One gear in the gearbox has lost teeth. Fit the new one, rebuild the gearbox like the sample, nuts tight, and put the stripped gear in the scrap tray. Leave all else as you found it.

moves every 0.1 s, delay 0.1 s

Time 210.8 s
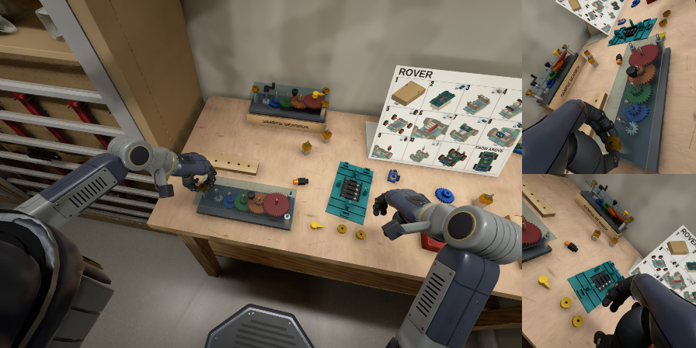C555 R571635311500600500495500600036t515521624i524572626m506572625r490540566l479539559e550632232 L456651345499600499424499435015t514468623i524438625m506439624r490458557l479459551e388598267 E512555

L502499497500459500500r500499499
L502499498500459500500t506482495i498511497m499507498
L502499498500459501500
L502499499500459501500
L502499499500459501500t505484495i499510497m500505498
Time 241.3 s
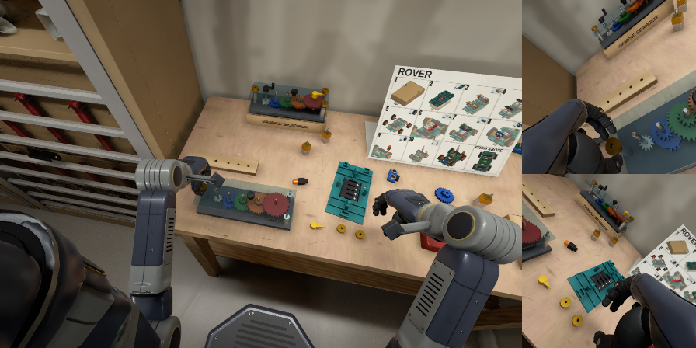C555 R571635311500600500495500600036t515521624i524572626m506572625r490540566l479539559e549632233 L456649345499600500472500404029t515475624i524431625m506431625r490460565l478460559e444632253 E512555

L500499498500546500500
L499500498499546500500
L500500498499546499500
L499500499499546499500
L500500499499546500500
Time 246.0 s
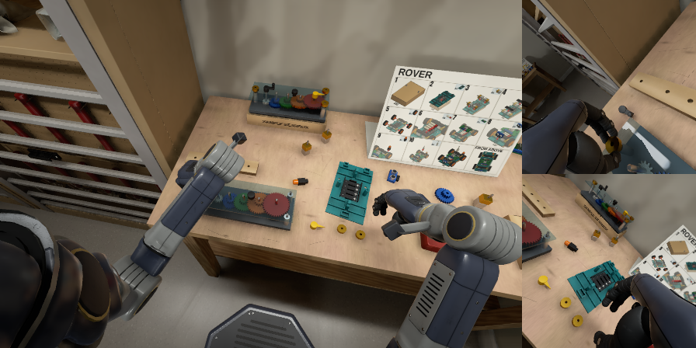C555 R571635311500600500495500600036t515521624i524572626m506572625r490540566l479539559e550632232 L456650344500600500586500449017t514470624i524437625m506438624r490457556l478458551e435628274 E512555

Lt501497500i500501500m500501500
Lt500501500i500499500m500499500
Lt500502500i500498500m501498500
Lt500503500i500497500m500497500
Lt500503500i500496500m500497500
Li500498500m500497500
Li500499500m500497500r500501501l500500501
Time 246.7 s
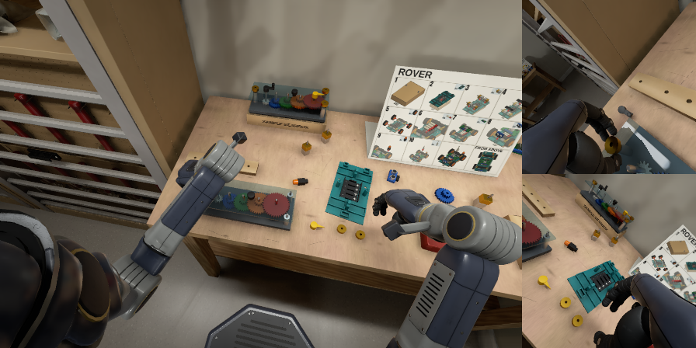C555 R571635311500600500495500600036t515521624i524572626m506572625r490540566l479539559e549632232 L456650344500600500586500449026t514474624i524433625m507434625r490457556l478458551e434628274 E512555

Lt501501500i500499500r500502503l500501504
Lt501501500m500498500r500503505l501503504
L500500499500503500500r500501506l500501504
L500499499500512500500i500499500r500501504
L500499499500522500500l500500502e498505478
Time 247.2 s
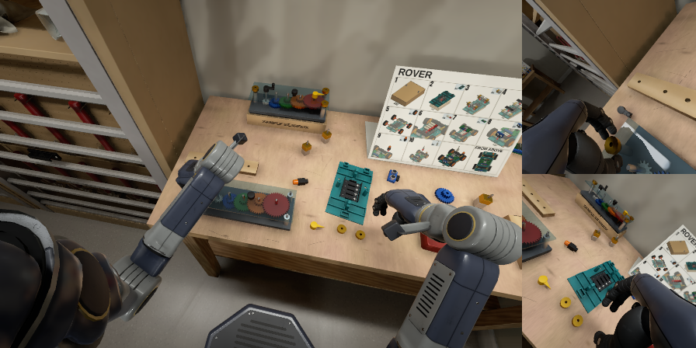C555 R571635311500600500495500600036t515521624i524572626m506572625r490540566l479539559e549632232 L456650344500600500582500442029t515475624i524431625m507431625r490459562l478460556e434629271 E512555

L499500499499533499500r500500502
L499500498499540499500r500500502l500500502
L500498499501541500500r500500502l500500502
L501497500502540500500r500500502
L501498500501542500500l501501502
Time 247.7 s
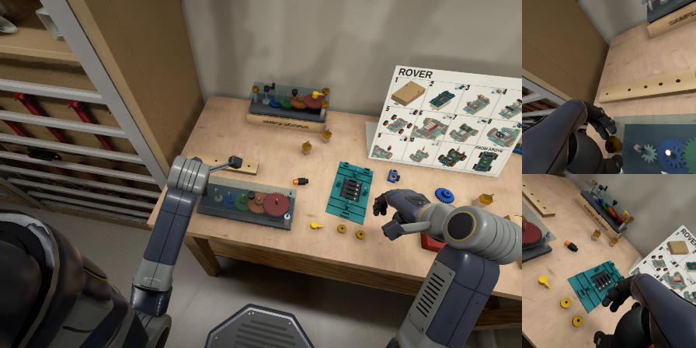C555 R571635311500600500495500600036t515521624i524572626m506572625r490540566l479539559e549632233 L456650345501600499523499403029t515475624i524431625m507431625r490460565l478460558e448632251 E512555

L500499500501544500500
L499499500501546500500
L498499499500546500500
L498499498500546500500e444492523
L499499498500546500500
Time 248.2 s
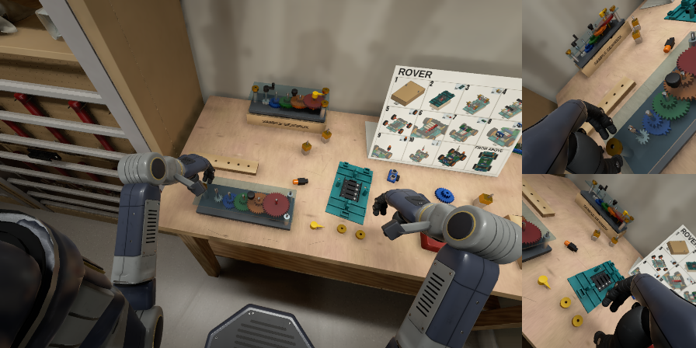C555 R571635311500600500495500600036t515521624i524572626m506572625r490540566l479539559e549632233 L456649345500600500441500420029t515475624i524431625m507431625r490460566l479461560e434631257 E512555

L499499498499546500500
L500499499499546500500
L500500499500546500500
L501500499500545500500
L500499499499537500500
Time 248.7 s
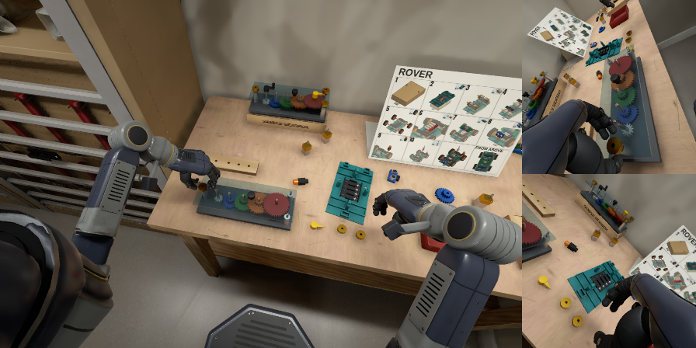C555 R571635311500600500495500600036t515521624i524572626m506572625r490540566l479539559e550632232 L457649345499600500400499495029t515475624i524431625m507431625r490460566l479461560e412619276 E512555

L500499499499528499500
L500501498500516499500
L500503498
L500503499
L500501499500500501500
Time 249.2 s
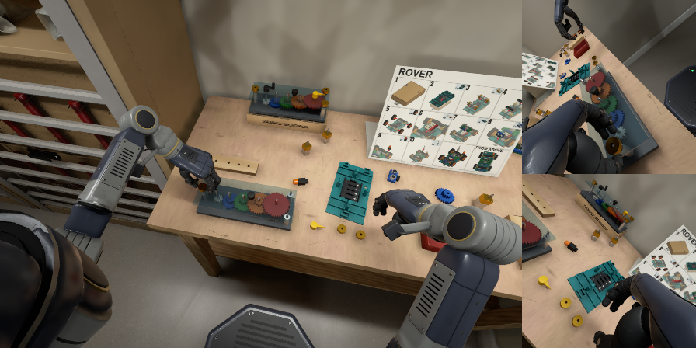C555 R571635311500600500495500600036t515521624i524572626m506572625r490540566l479539559e549632232 L457650345500600500402500521029t515475624i524431625m507431625r490460566l479461560e410615283 E512555

hold
hold
Lt500496500i500504500m500504500
hold
Lt500496500i500504500m500504500
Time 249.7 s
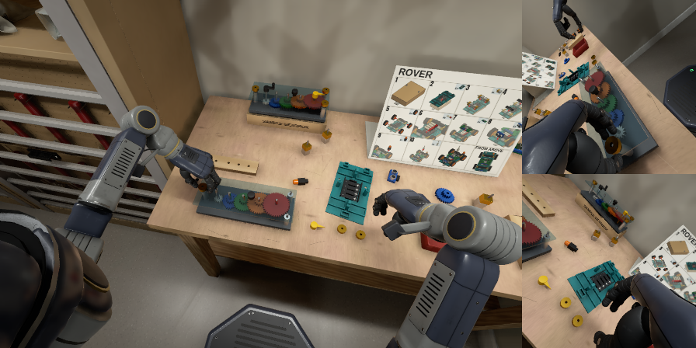C555 R571635311500600500495500600036t515521624i524572626m506572625r490540566l479539559e549632232 L457650345499600500402499522024t515473624i524434625m507434625r490460566l479461560e410615283 E512555

Lt500499500m500501500
Lt501496499i499501500m500501500r500500499l500500499
Lt501489497i499504499m499504498r500500497l500500498
Lt502481494i499507498m499508497l501500497
Lt502481494i499508498r500500497
L501499499500497500500t502481494i499509497m500509497r500500497l501499497e498499498
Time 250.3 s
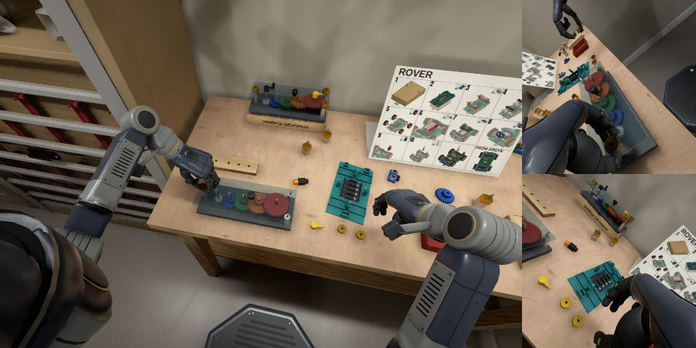C555 R571635311500600500495500600036t515521624i524572626m506572625r490540566l479539559e550632232 L457650345499600500402499522018t515469623i524437625m506436624r490460563l479461557e410615283 E512555

L501499499500489500500r500500497
L501499499500479500500r500500497l500500498
L501499499501468500500t502481494r500500497l500500498
L501499499501462500500l500500498
L500499499500460500500
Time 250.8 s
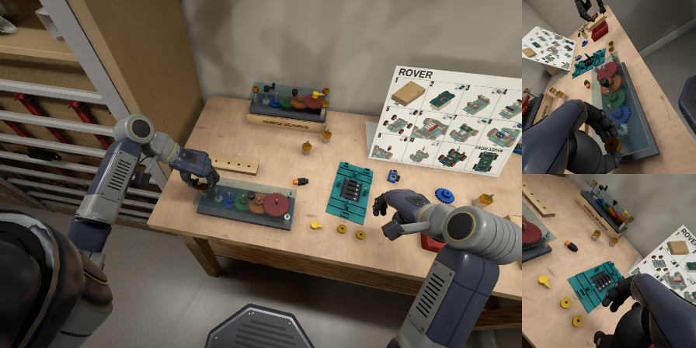C555 R571635311500600500495500600036t515521624i524572626m506572625r490540566l479539559e550632232 L456650345500600500402500483017t515469624i524438624m506437624r490460559l479461554e416622270 E512555

L501499499500459500500r500499498l500499498e530519468
L501499500500459500500
L501499500501460500500
L501499500501460501500r499499499l500499499
L501499500500459501500
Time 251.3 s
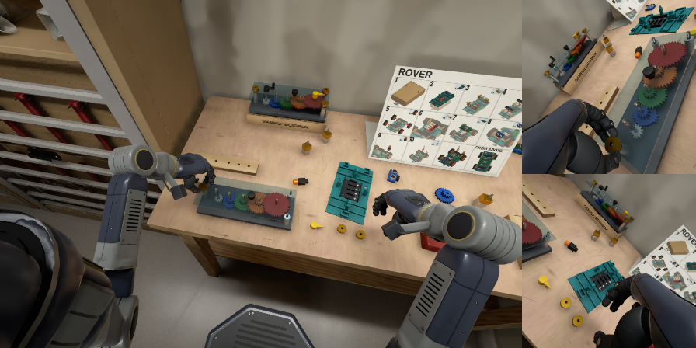C555 R571635311500600500495500600036t515521624i524572626m506572625r490540566l479539559e550632233 L456650345501600500442500418017t514469624i524438624m506437624r490459557l479459551e438631255 E512555

L501499499500459501500
L501499499500460501500r500498499
L501499499500460500500
L500499499500461500500
L500500499500463501500
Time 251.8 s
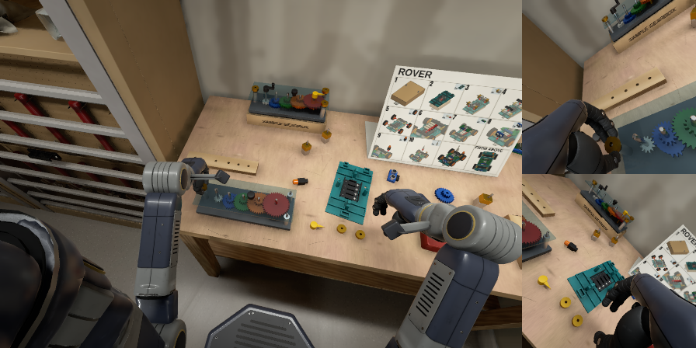C555 R571635311500600500495500600036t515521624i524572626m506572625r490540566l479539559e549632233 L456650345501600499517499401017t513469624i524438624m506437625r490457556l478459551e450632250 E512555

L500500499500464501500t505481494
L500500500500462501500
L500499500500461501500
L500498500500468501500
L500498500499477500500
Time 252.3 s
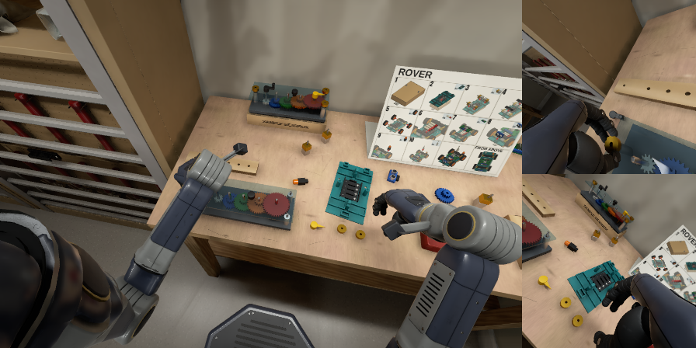C555 R571635311500600500495500600036t515521624i524572626m506572625r490540566l479539559e549632232 L456650344500600501577500436017t514469624i524438624m506437625r490457556l478459551e434629271 E512555

L500499500499488500500
hold
L499498500500500500500
L499499500500500500500
Lt504486495i498506498m500506497
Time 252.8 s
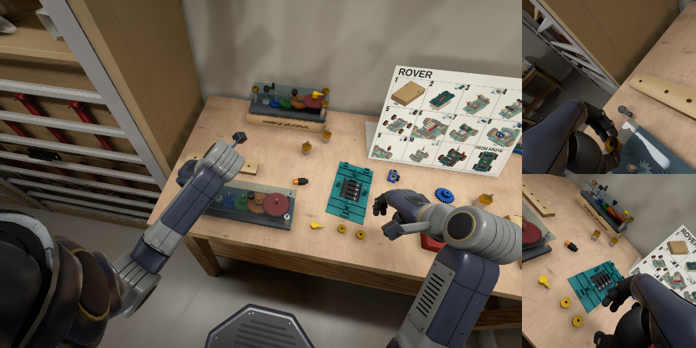C555 R571635311500600500495500600036t515521624i524572626m506572625r490540566l479539559e549632232 L456650344500600500586500449017t514469624i524438624m506437625r490457556l478459551e434628275 E512555

Lt501495499i499502500m500502500
Lt500501500i500499500m500499500
L500499499t500502500i501498500m500498500
L500499499t500502500i501496500m500497500
Lt500502500m500497500
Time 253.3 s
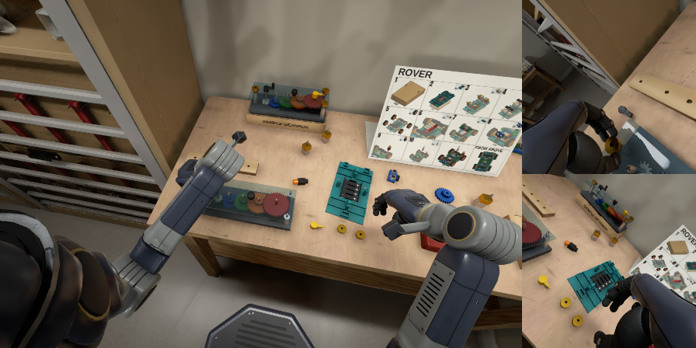C555 R571635311500600500495500600036t515521624i524572626m506572625r490540566l479539559e549632232 L456650344500600500586500449022t514472624i525435625m506434625r490457556l478459551e434628275 E512555

hold
Lt500502500
Lt501502500i499499500m500499500r500501502l501502503
Li499498500m500499500r500502506l500502505
L500500499500502500500m500499500r500502504
L500499499500510500500t501501500m500499500r500501506
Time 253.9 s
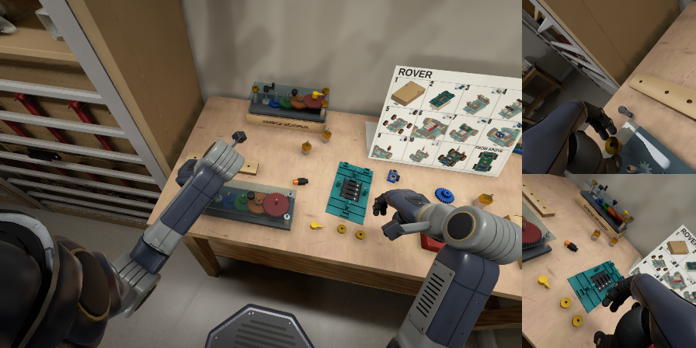C555 R571635311500600500495500600036t515521624i524572626m506572625r490540566l479539559e549632232 L456650344500600500586500448028t514475624i524432625m506432625r490459560l478461555e434628274 E512555

L500499499500520500500r500501505l500499503
L500499498500532500500r500501505
L500499498500541500500r500500502l501500502
L500498498500542500500r500500501l500500501
L501498499501541500500l500500501
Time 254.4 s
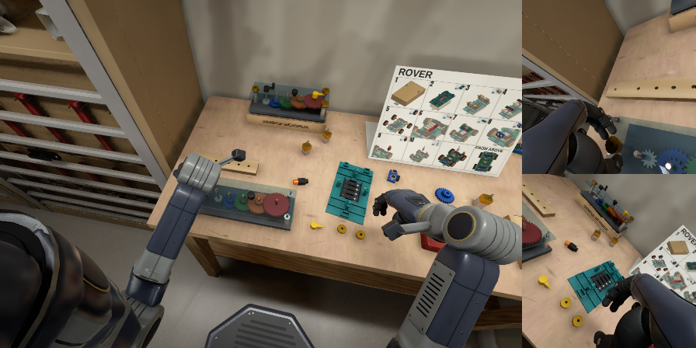C555 R571635311500600500495500600036t515521624i524572626m506572625r490540566l479539559e550632233 L456650345500600499540499408029t515475624i524431625m506431625r490460566l479460558e443632254 E512555

L500498500501542500500l500500501
L499499500501544500500
L499499500501545500500
L499499500500546500500l501501501e460498518
L499499499500546500500
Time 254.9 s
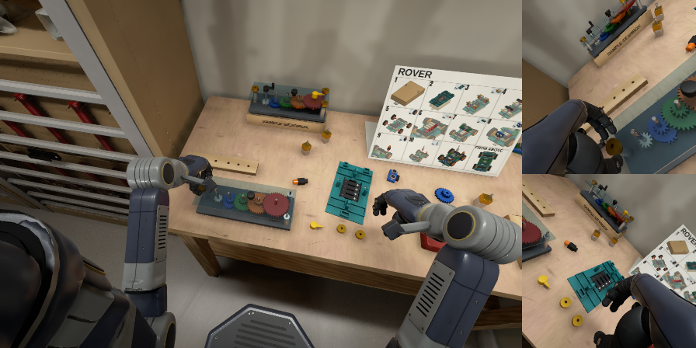C555 R571635311500600500495500600036t515521624i524572626m506572625r490540566l479539559e549632233 L456649345499600500457500410029t515475624i524431625m506431625r490460566l479460559e441632254 E512555

L499500498500546500500e444488526
L500500498499546499500
L500499498499546500500
L500499499499546500500
L499500499499545500500
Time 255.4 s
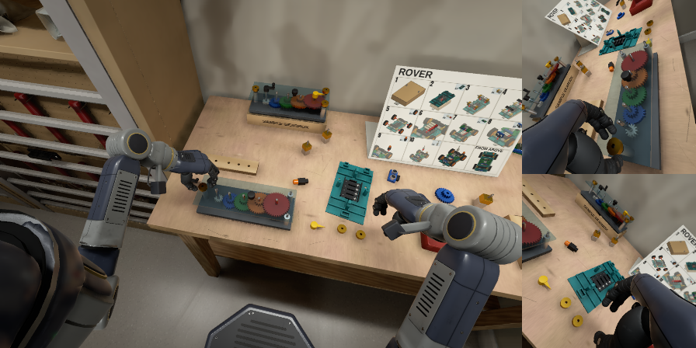C555 R571635311500600500495500600036t515521624i524572626m506572625r490540566l479539559e550632232 L457649345499600500403499476029t515475624i524431625m506431625r490460566l479461560e415622271 E512555

L499500499500538500500
L501500499500529499500
L501501498500517500500
L500503498500506500500
hold
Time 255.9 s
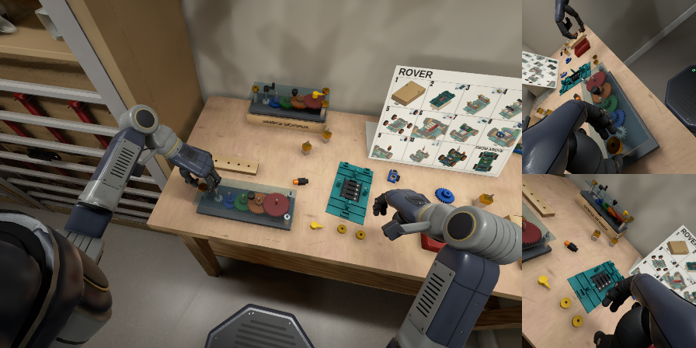C555 R571635311500600500495500600036t515521624i524572626m506572625r490540566l479539559e549632232 L457650345500600500402500522029t515475624i524431625m506431625r490460566l479461560e411615283 E512555

L501501499
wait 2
L500499499m500501500
Lt500496500i500503500m500504500
hold
Lm500504500
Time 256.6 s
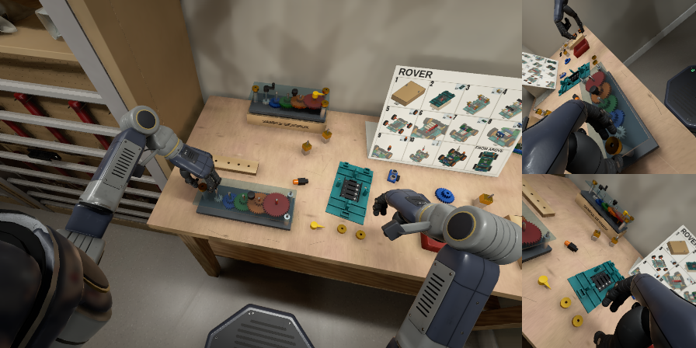C555 R571635311500600500495500600036t515521624i524572626m506572625r490540566l479539559e549632232 L457650345500600500402500521026t515474624i524433625m506433625r490460566l479461560e411615283 E512555

Lt500501500i500503500m500503500
Lt500502500
Lt500499500i500499500m501500500
Lt501492499i499501500m500502499r500500499l500500499
Lt500499500i500499500m500500501
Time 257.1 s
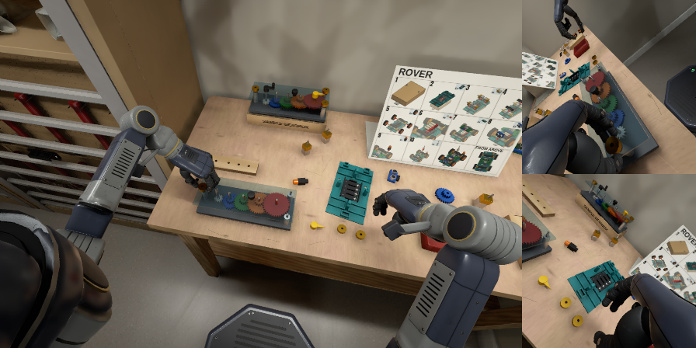C555 R571635311500600500495500600036t515521624i524572626m506572625r490540566l479539559e549632232 L457650345500600500402500521021t515472624i523435625m506437625r490460566l479461559e411615283 E512555

Lt500497499m500501500
Lt501491497i500503499m500504498r500500498l500500499
Lt502483495i499507498m500508496r500500497l500500497
Lt502481494i499508498m499508496l501500497
L501499498500494500500t502481494m499508497r500500497
L501499498500485500500r500500497l501499498e501506487
L501499498500475500500i499507498m500508497l500500498
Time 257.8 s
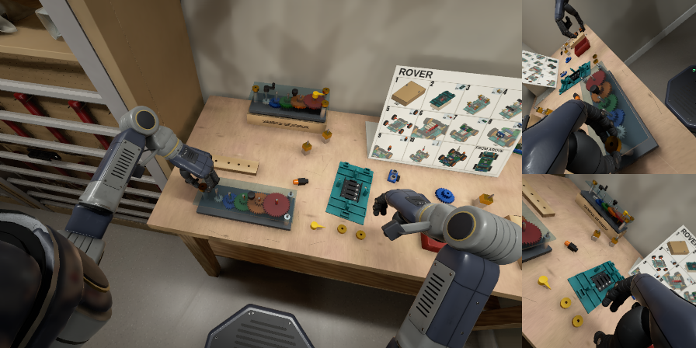C555 R571635311500600500495500600036t515521624i524572626m506572625r490540566l479539559e550632232 L457650345500600500401500514017t514470623i524437624m506438624r490460562l479461556e411617280 E512555

L501499498500465500500r500500497l500500498
L501499498500460500500l500500498
L501499498500459500500
L501499499500459501500t504481494r500499498l500499498
L502499499500459501500
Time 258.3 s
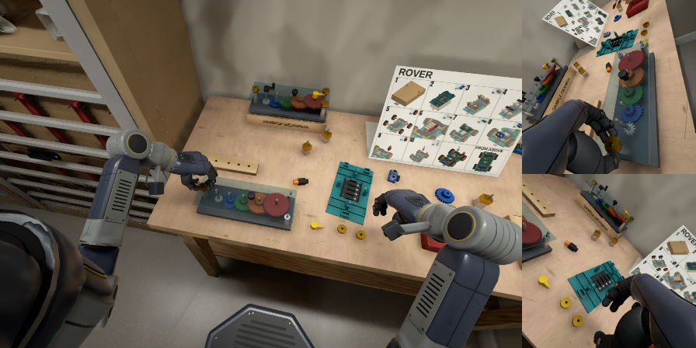C555 R571635311500600500495500600036t515521624i524572626m506572625r490540566l479539559e550632232 L456650345500600499415500448017t514470623i524437624m506438624r490460558l479460553e425628262 E512555

L502499499501459500500
L502499499501459500500i498508498r499499499l500499499
L502499499500459501500
L501499499500460501500
L501499499500460500500t504481494r500498499l500499500
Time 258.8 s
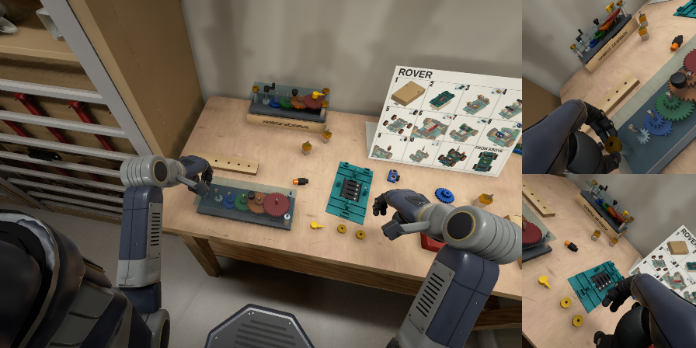C555 R571635311500600500495500600036t515521624i524572626m506572625r490540566l479539559e549632233 L456650345500600500476500403017t514470623i523437625m506438624r490459556l478459551e450632250 E512555

L501499499500459500500
L501499499500459501500
L501500499500460501500
L501500499500461500500
L501500499500460500500
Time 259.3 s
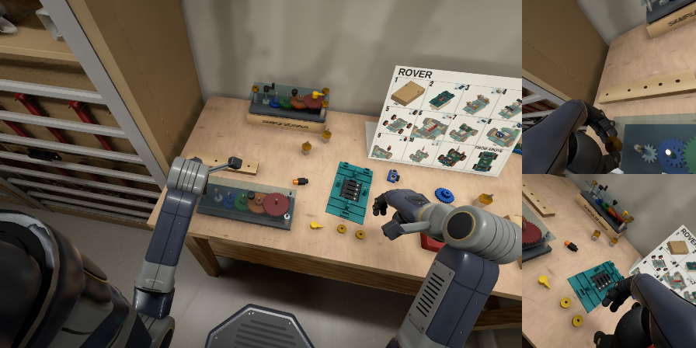C555 R571635311500600500495500600036t515521624i524572626m506572625r490540566l479539559e549632233 L456650345500600500551499414017t514469623i523437625m506438624r490457556l478458551e438631259 E512555

L501499500500464501500
L501499500500472501500
L501499500500483500500
hold
L500499500500499500500
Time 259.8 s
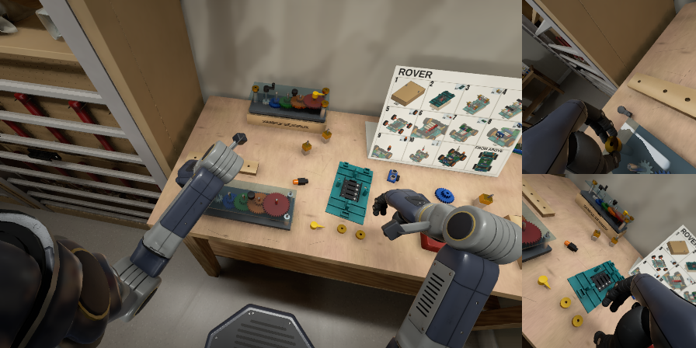C555 R571635311500600500495500600036t515521624i524572626m506572625r490540566l479539559e549632232 L456650344500600500586500449017t514469623i523437625m506438625r490457556l478458551e434628274 E512555

hold
Lt504483495m500508497
Lt502492498i500504499m500504499
Lt500501500i500499500m500499500
Lt500501500i500498500m500498500
Lt500502500i500497500m500497500
Lt500503500i500496500m500497500
